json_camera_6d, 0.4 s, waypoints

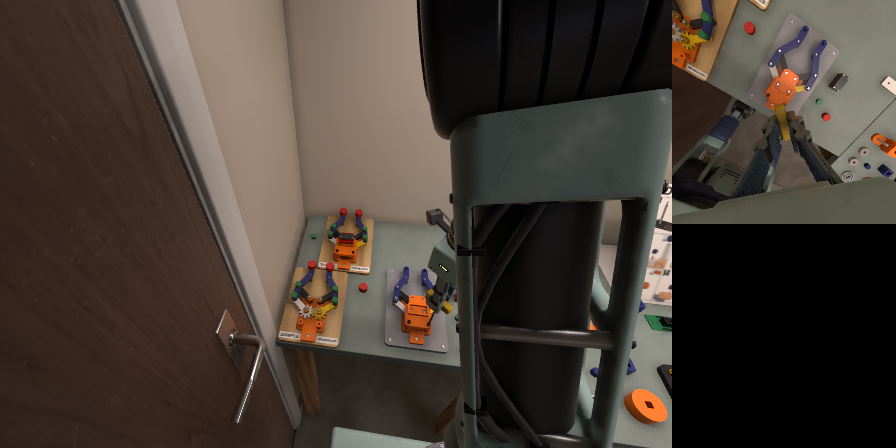R 211 154 654, 0 69 72, 77 -46 44, 14. Base. Camera 1537, 0 -69 -73
{"arm": {"position": [0.211, 0.154, 0.654], "rotation": [-0.636, -0.560, 0.531, 0.772, -0.460, 0.439], "gripper": 0.014}, "base": [0.000, 0.000, 0.000]}

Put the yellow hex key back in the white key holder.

{"arm": {"position": [0.211, 0.155, 0.656], "rotation": [-0.678, -0.534, 0.506, 0.735, -0.490, 0.468], "gripper": 0.000}, "base": [0.000, 0.000, 0.000]}
